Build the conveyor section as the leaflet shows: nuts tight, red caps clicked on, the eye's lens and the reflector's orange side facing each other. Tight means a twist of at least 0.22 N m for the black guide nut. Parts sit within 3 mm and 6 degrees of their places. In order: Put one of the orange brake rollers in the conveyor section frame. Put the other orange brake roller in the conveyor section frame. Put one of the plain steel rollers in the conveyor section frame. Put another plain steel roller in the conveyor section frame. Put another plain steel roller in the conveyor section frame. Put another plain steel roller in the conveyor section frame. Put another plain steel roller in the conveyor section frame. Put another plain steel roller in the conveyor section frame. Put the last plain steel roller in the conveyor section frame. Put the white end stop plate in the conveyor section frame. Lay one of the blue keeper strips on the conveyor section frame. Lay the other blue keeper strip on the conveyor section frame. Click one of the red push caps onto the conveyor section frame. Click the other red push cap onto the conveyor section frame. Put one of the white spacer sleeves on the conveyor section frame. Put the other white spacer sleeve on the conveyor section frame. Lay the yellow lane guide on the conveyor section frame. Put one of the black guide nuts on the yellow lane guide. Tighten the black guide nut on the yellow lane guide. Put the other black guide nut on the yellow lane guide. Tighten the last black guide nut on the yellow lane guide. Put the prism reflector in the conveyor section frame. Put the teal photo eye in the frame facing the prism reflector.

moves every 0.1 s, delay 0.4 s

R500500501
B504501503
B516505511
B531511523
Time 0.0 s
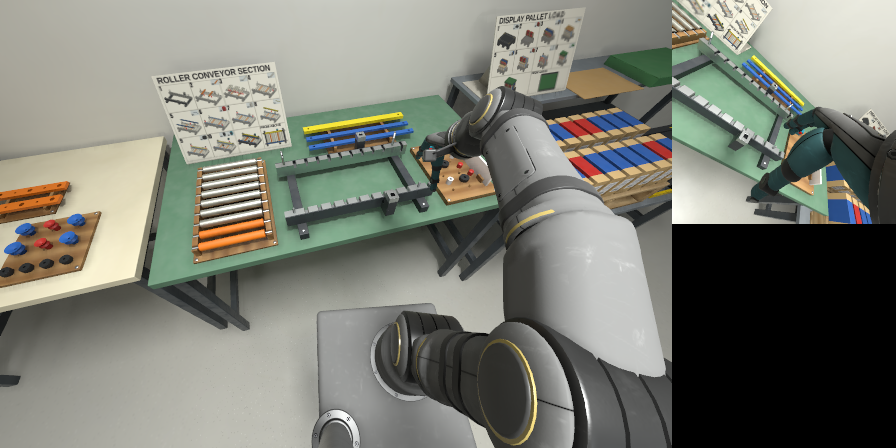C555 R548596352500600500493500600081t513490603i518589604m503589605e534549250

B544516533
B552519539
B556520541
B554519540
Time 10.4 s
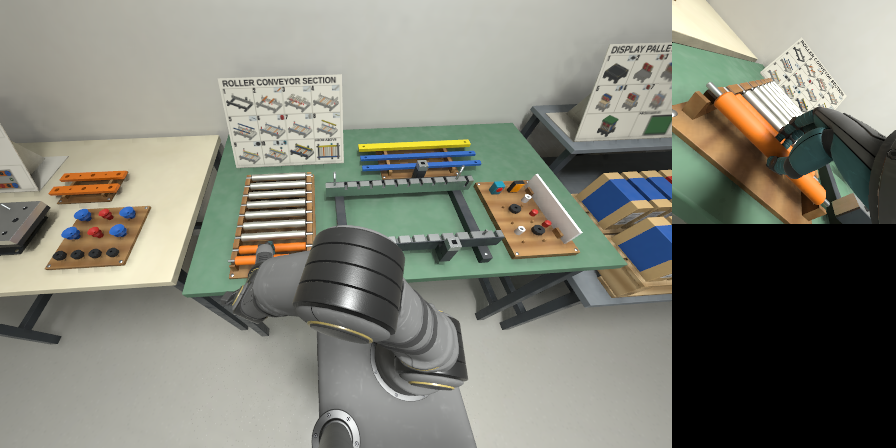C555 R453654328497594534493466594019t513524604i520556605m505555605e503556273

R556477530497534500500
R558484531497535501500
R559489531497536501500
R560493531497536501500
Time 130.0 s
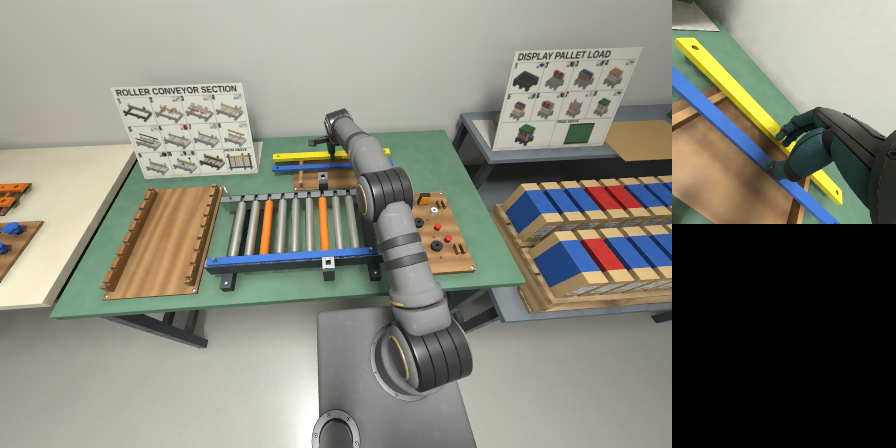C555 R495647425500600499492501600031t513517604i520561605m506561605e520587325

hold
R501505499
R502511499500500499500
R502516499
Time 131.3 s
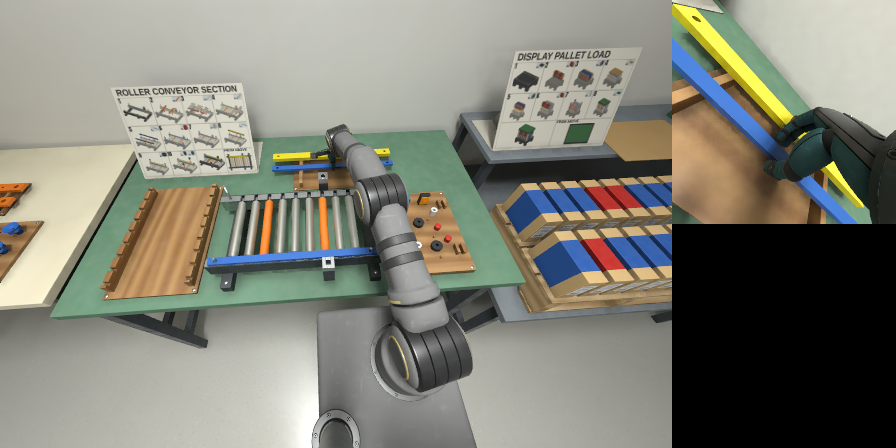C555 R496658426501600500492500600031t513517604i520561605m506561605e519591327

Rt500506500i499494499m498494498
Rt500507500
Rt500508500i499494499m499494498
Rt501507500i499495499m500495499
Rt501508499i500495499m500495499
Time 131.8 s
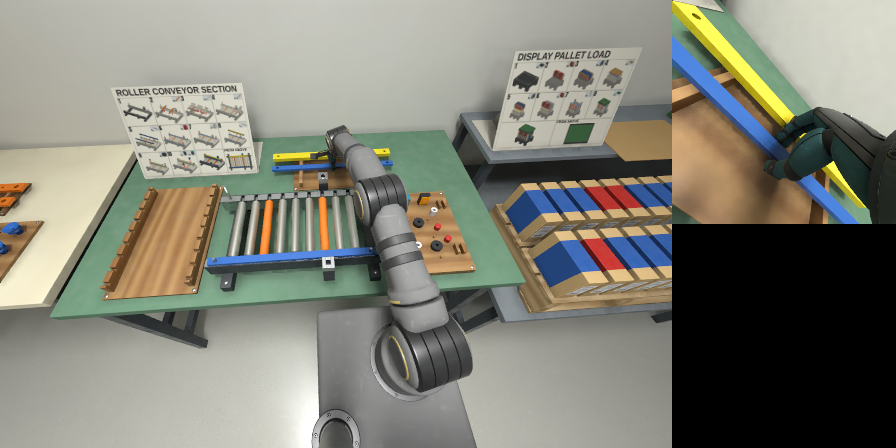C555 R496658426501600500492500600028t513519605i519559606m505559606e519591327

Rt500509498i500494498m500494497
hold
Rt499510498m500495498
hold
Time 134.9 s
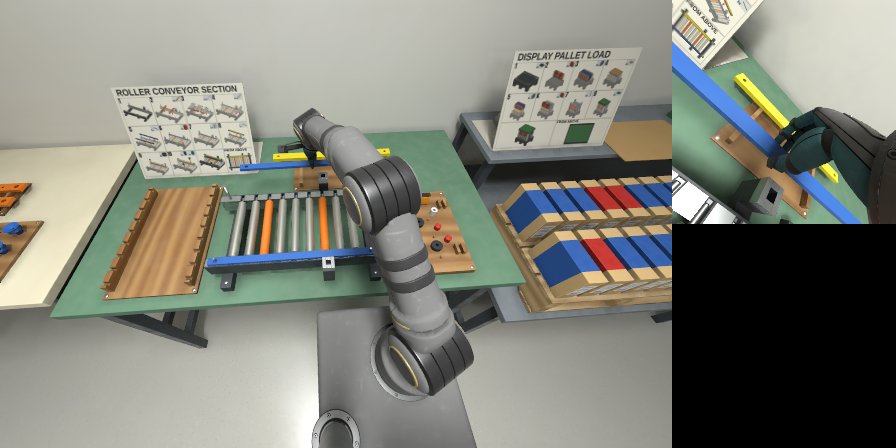C555 R479633402501600498494502600016t512524606i519553604m503553603e513564305

hold
hold
hold
R500505501
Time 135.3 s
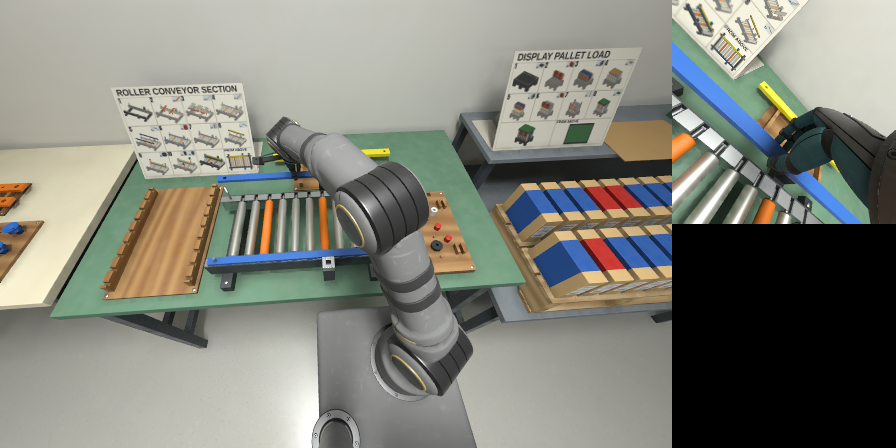C555 R468629384501600496495504600016t512524606i519553604m503553603e511559296

R500510502
R500514502
R501515501
R501514500
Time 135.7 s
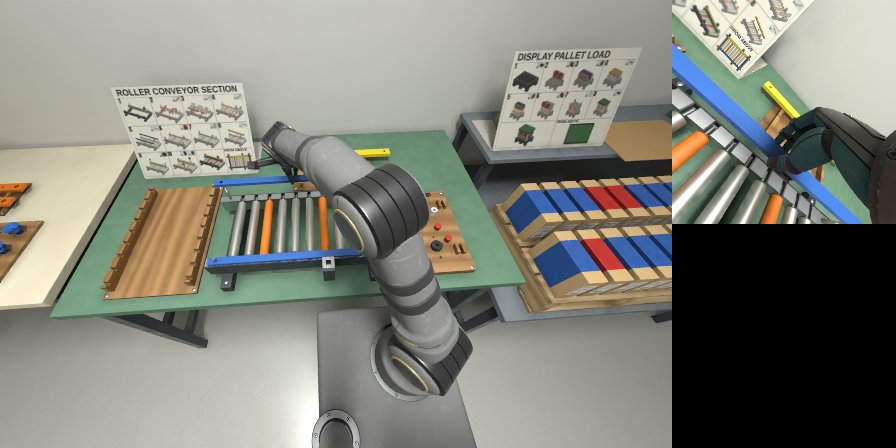C555 R466630382501600496495504600016t512524606i519553604m503553603e511558295

R501513500
R501513500
R501513500
R501513500
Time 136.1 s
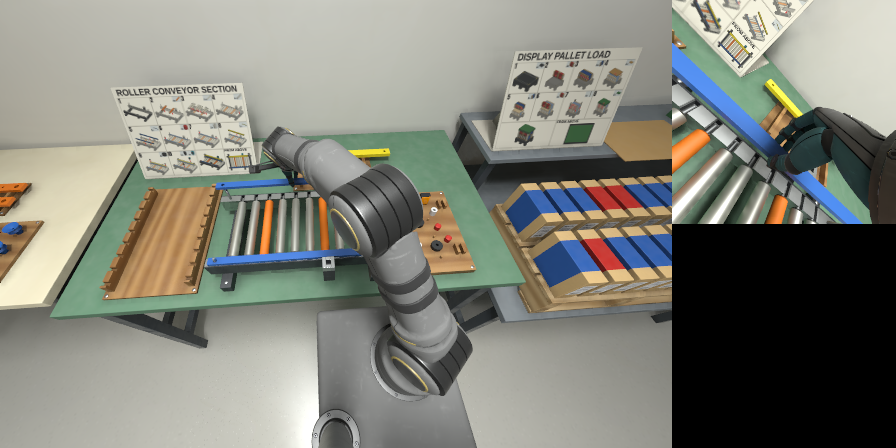C555 R466634382502600495495505600016t512524606i519553604m503553603e510560296

R501513500
R501513500
R501513500
R501513500500501500500
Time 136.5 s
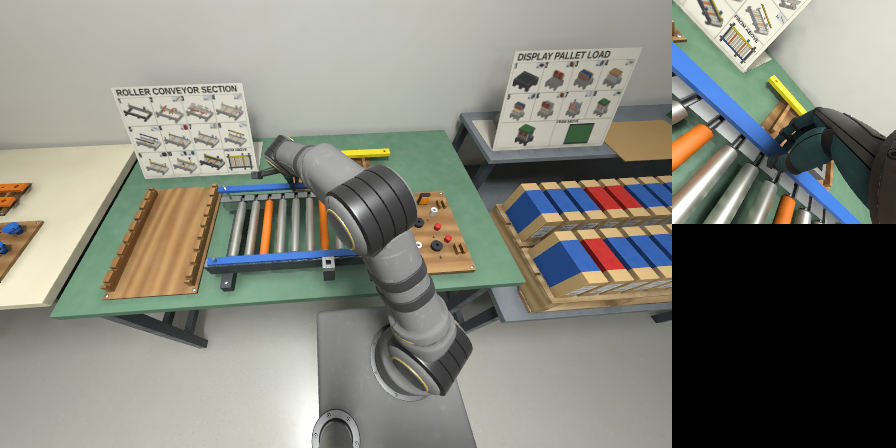C555 R466639382501600496495505600016t512524606i519553604m503553603e508561297

R501512500
hold
R501504500
hold
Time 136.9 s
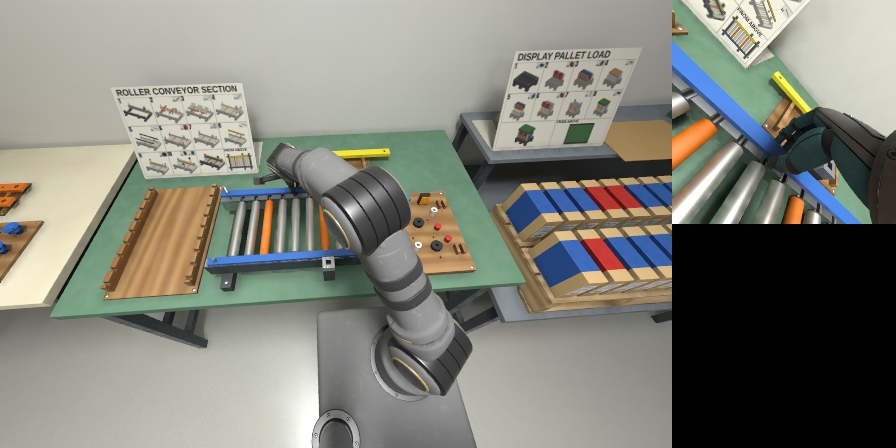C555 R466643382502600495495505600016t512524606i519553604m503553603e507562298

hold
Rt500505499i500498499m500498499
Rt501500500i500499500m500499500
Rt500499500i500501500m500501500
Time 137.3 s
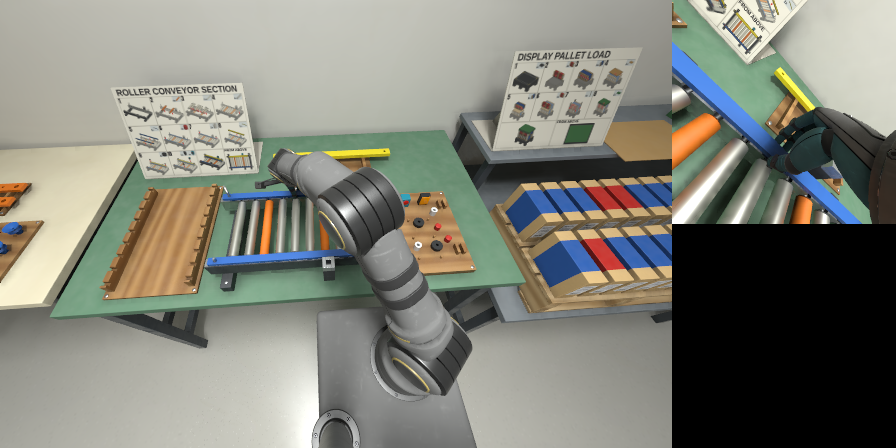C555 R466646382502600496496505600016t512524606i519553604m503553603e506563298

Rt500498500i500502500m500502500
Rt500498500i500503500m500502500
Rt500497500i500503500m500503500
Rt500496499
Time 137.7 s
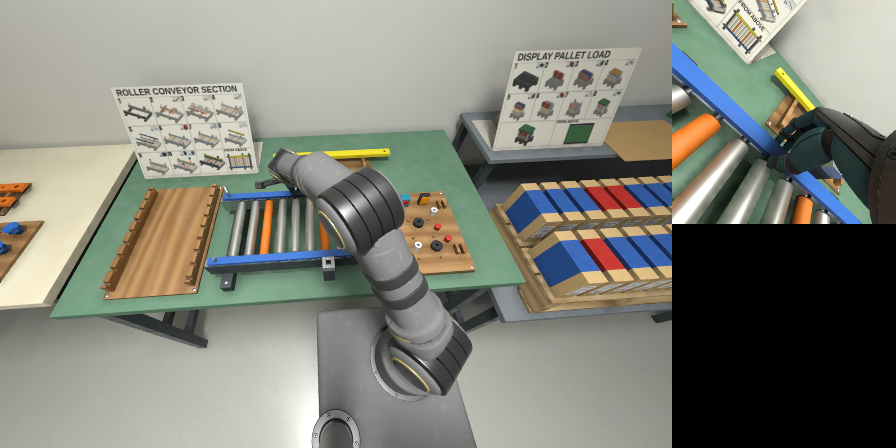C555 R466647382502600496496505600016t512524606i519553604m503553603e506563298

Rt500496499i499500500m500501500
Ri500498500m500499500
Ri501500501m501499501
R501495501t501500500i501501501m502501501
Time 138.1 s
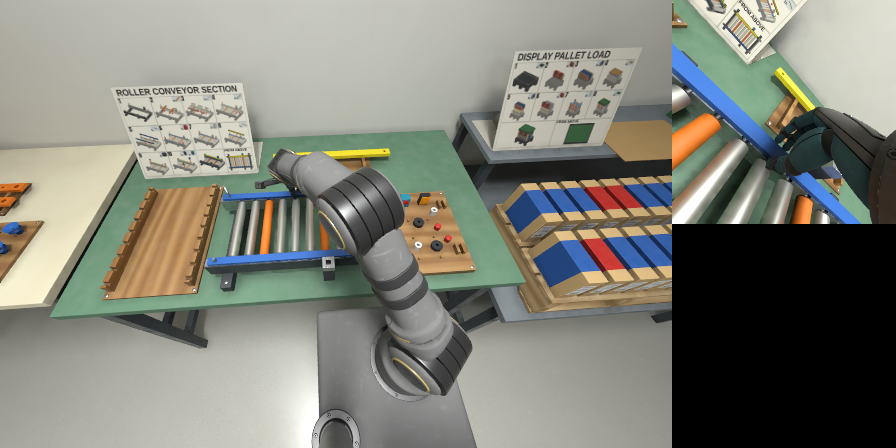C555 R466647382502600496496505600021t512522606i519556604m503556604e506563298

R501487501t501501500i501502501m502502501
R501480498500503500500i500502500
R502477494501509500500t500501500
R502479489502517500500t500501500i500501500
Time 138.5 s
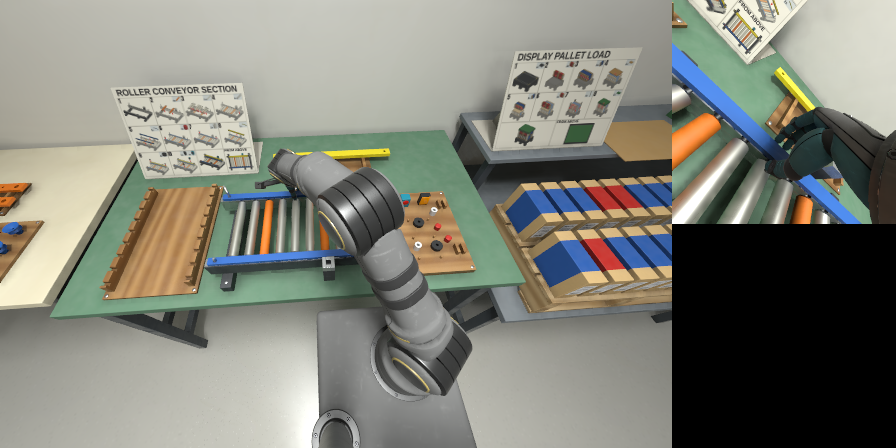C555 R466647382502600496496505600026t512518605i519556605m503556604e506563298

R502483484503524500500
R502488480504530499500
R502492478504533499500
R502495478504534498500
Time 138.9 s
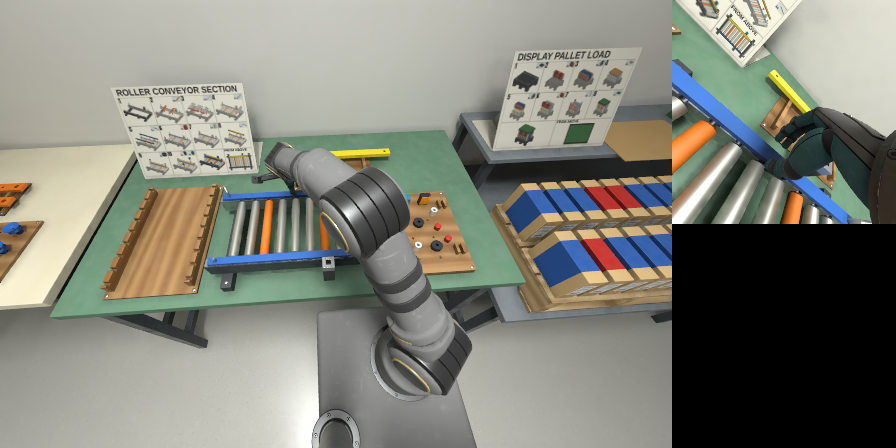C555 R466641381501600496501504600027t513519605i520558605m505558605e507561296

R502497478504535498500
R502499478503535497500
R502500478503535497500
R502501478503534497500
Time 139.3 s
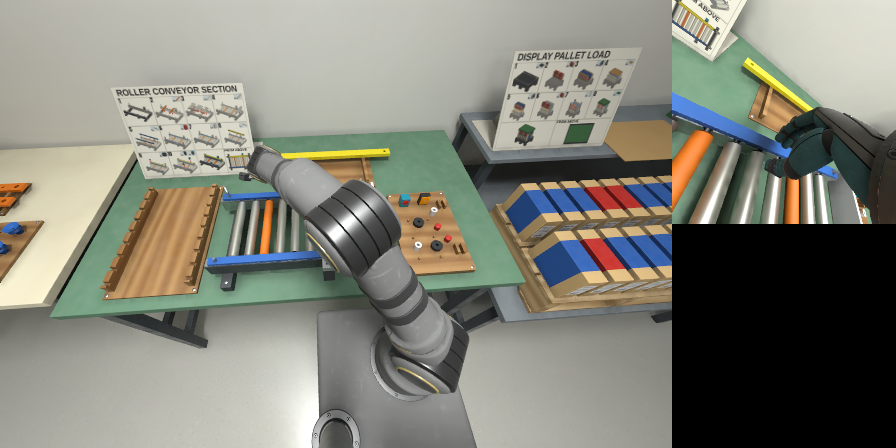C555 R467637375501600500534500594026t513520605i520559605m505558605e503560290

R502502478503534497500
R502503478502534496500
R502505478502534496500
R502507479501534496500
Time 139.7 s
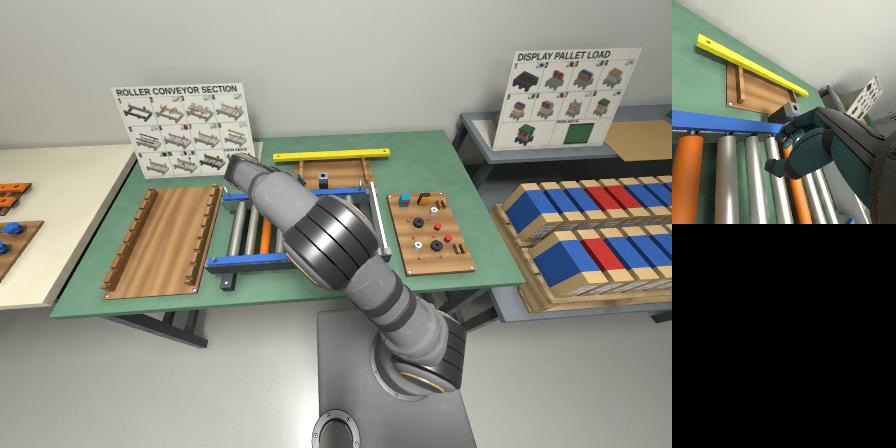C555 R467636367504600503568495573026t513520605i520559605m505558605e497563287

R503508480501533496500
R502510483501528497500
R502512487500521497500
R501510491500514498500
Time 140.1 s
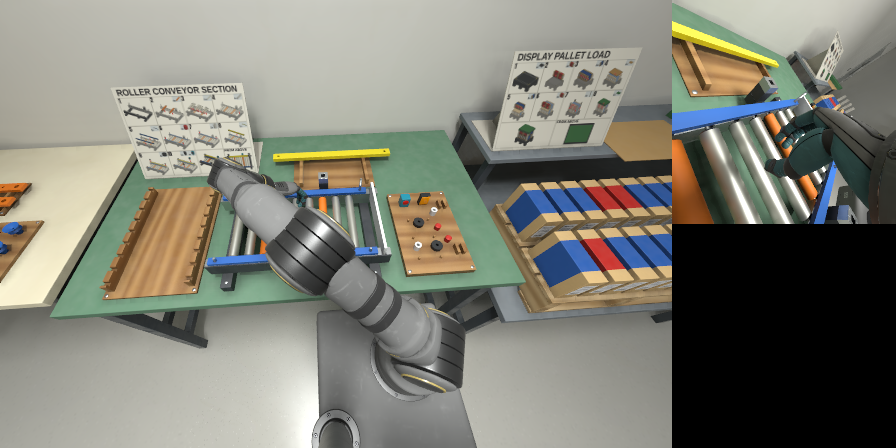C555 R468637360509600504591490541026t513520605i520559605m505558605e491569288

hold
R501502498
hold
hold
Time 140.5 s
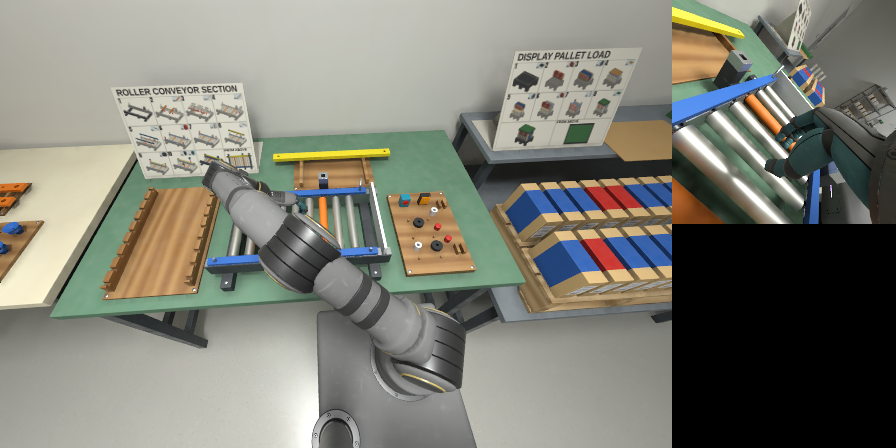C555 R468640355513599502598487514026t513520605i520559605m505558605e487576291

R501500501
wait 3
R502500501
hold
hold
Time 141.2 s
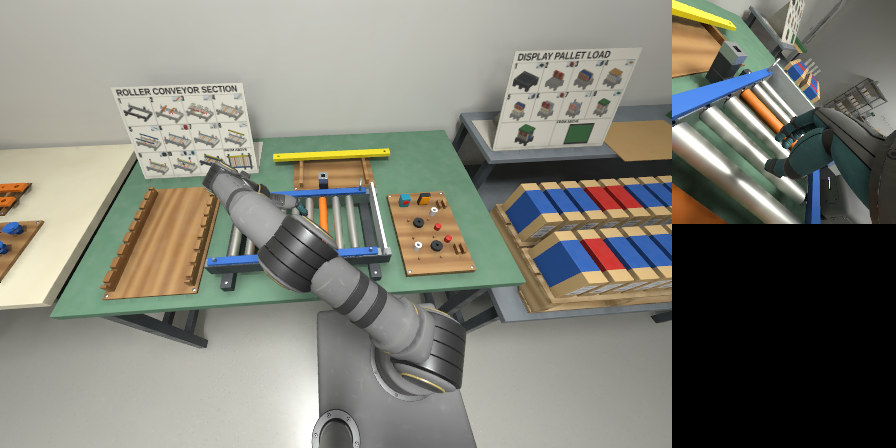C555 R468642353514599501599486507026t513520605i520559605m505558605e486578292

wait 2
R500506501
R500513502501500501500
R500517502
R501517501
R501515500500500500500
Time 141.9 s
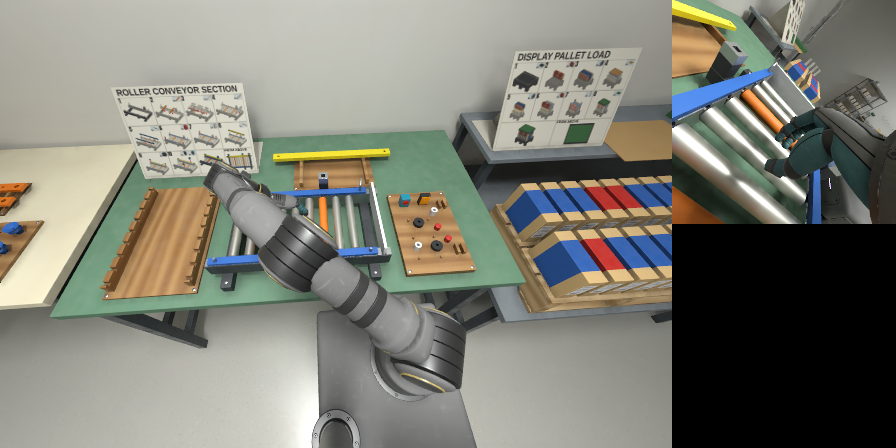C555 R469642354514599501599486508026t513520605i520559605m505558605e486578292

R501514500
R501509500
hold
hold
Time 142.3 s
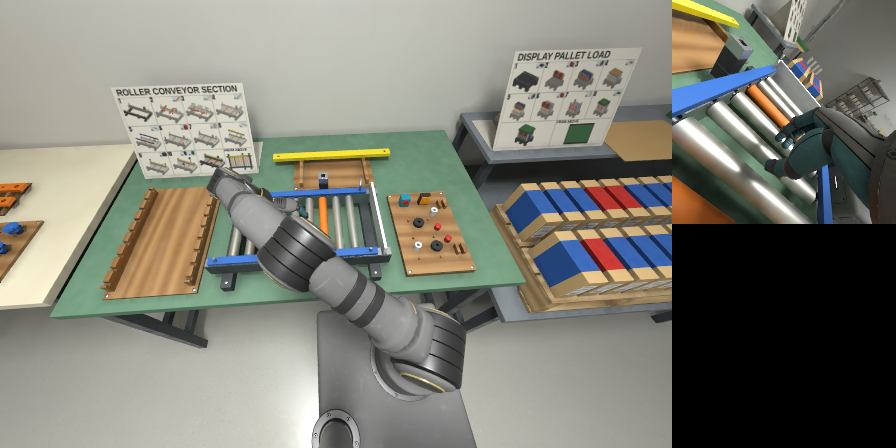C555 R468647354513599502599487507026t513520605i520559605m505558605e485579292

hold
Rm500501501
hold
hold
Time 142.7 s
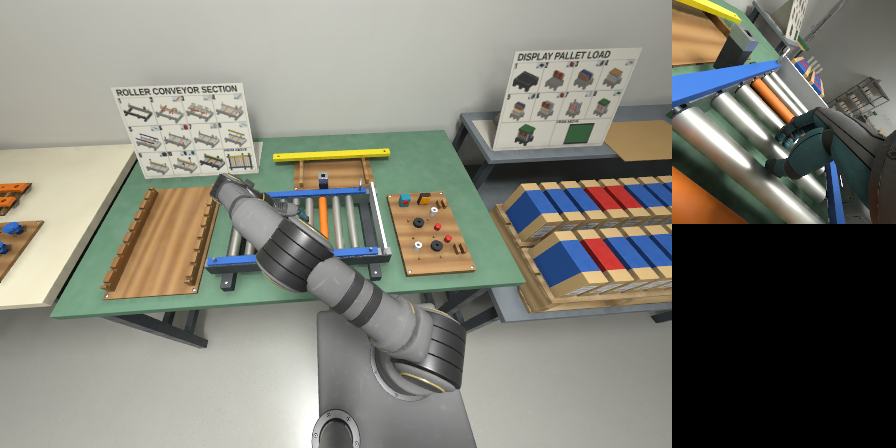C555 R468651354514599502599486507026t513520605i520559605m505558605e484581293

R500500500
hold
hold
R501500500m501500500
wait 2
Rt500504500i500497500m500497500
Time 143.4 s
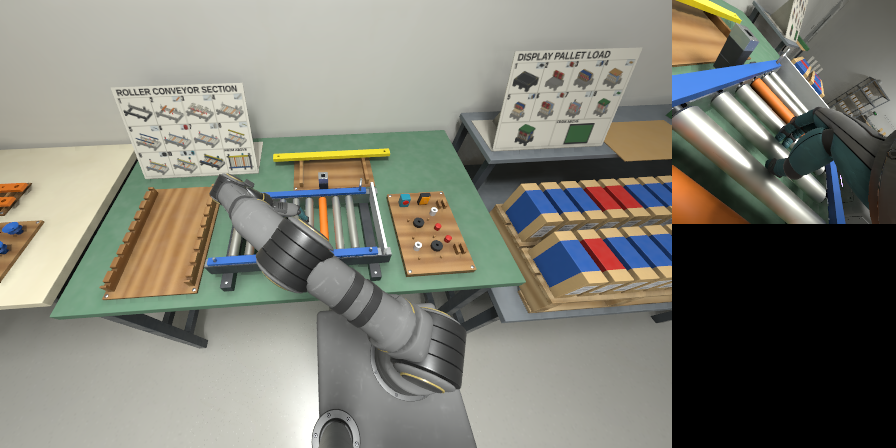C555 R468651354514599502599486507026t513520605i520559605m505559606e484581293

Rt500506500i500495500m499494500
Ri500495500
Rt500502499i500499499m500499499
Rt501507498i500498499m500497498
Rt501513496i499495498m500495497
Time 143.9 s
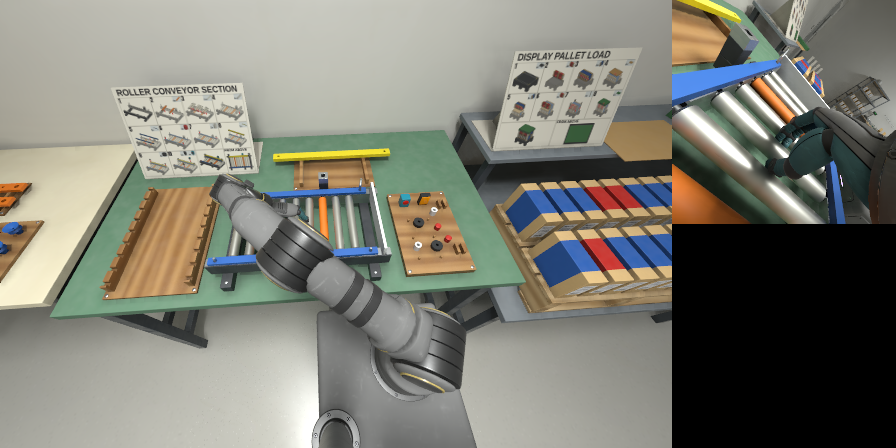C555 R468651354514599502599486507025t513521605i520558605m506558606e484581293

Rt501515496i499493499m499493498
hold
hold
Ri499494498m500493497
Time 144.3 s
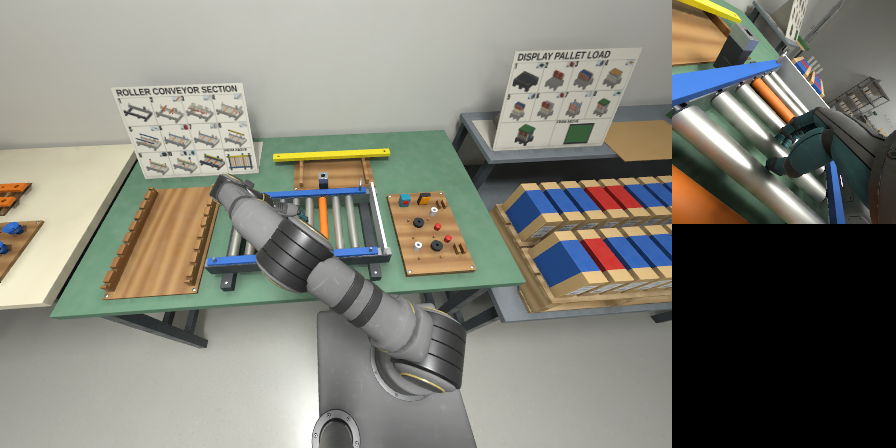C555 R468651354514599502599486507021t513522605i520556605m506556605e484581293

hold
hold
Rt501507498i500497499m500497499
Rt500501500i500500501m500500501
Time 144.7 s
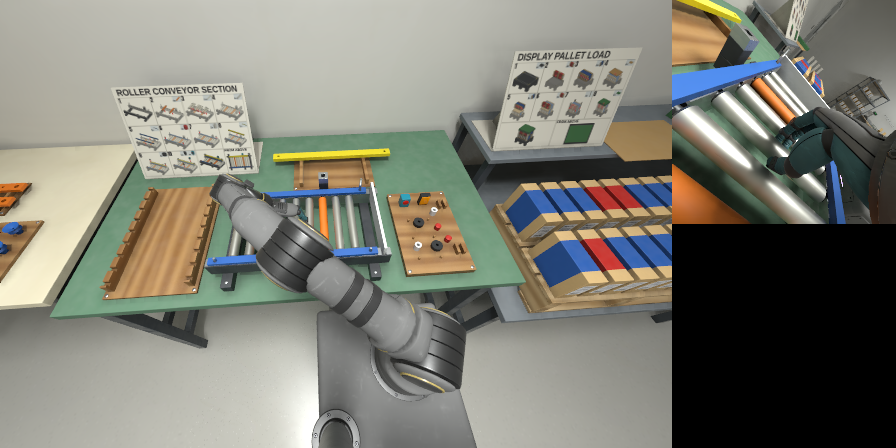C555 R468651354514599502599486507020t512523604i520556606m505556606e484581293

Rt500499500i500501500m500501500
Rt500498500i500502500m500502500
Rt500498500i500502500m499502500
Ri500502500
Rm500501500
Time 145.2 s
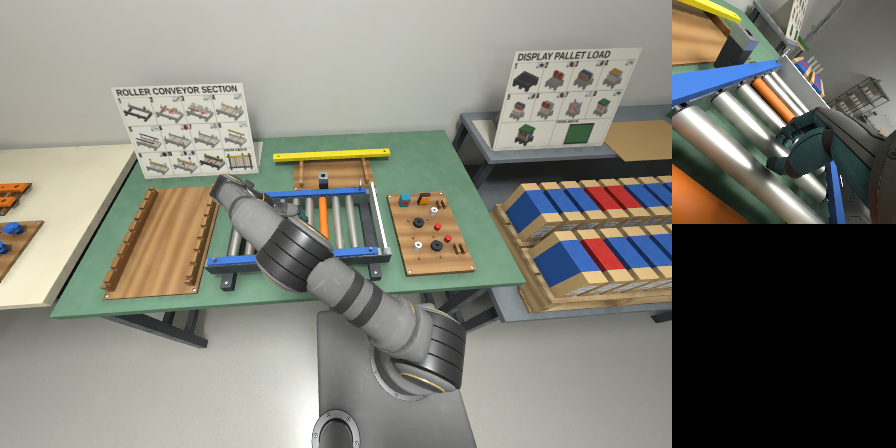C555 R468651354514599502599486507021t513522605i520556605m505556606e484581293

hold
R501494500m500501500
R501486500
R505475500
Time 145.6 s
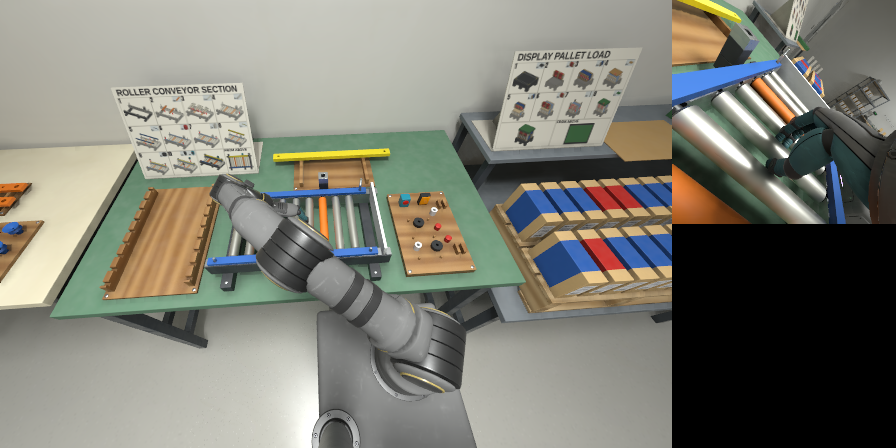C555 R468651354514599502599486507025t512520605i520558606m505558606e484581293

R511467500
R527463499500500501500
R548465498500500502500m501500500
R567471497
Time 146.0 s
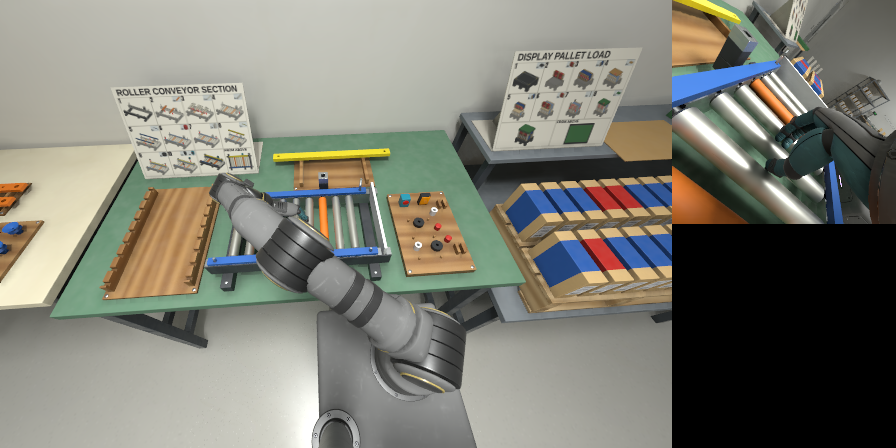C555 R468650354514599502599486507026t512520605i520559605m505559606e485580292

R579479496499500503500
R584487496
R586493496499500503500
R587497496499500502500
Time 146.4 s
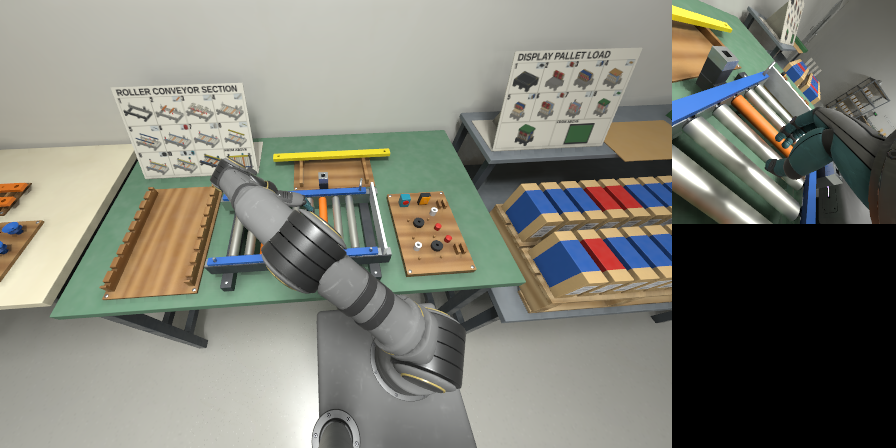C555 R475638354513599502599487508026t512520605i520559605m505559606e490571289

R587500496500500503500
R587503495
R587506495500500502500
R586509495499500502500
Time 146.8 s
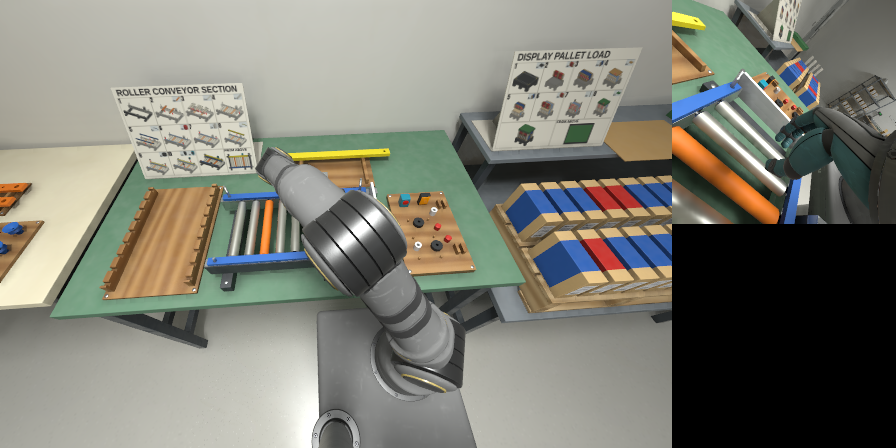C555 R498633353510600501599490508026t512520605i520559605m506559606e505557284

R585511496499500503500
R585514496
R584517496500500503500
R582522496
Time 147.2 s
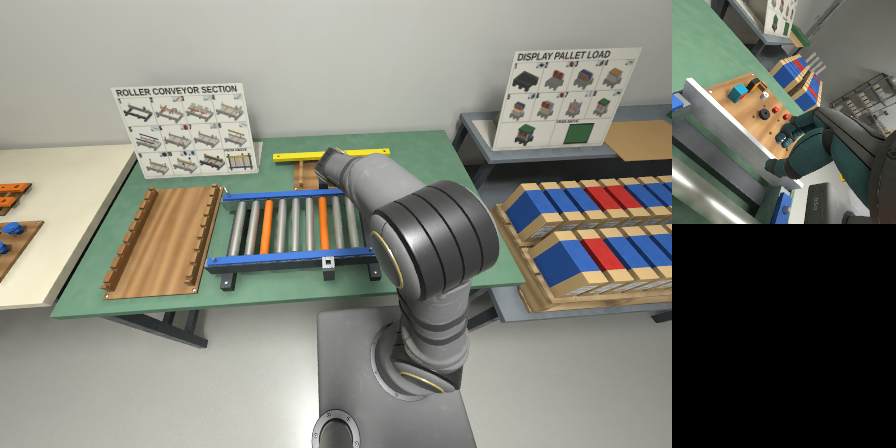C555 R526633351506600501600494508026t512520605i520559605m506559606e521550280

R577527497500501502500
R565530497500500501500
R546530498500500501500
R528524499
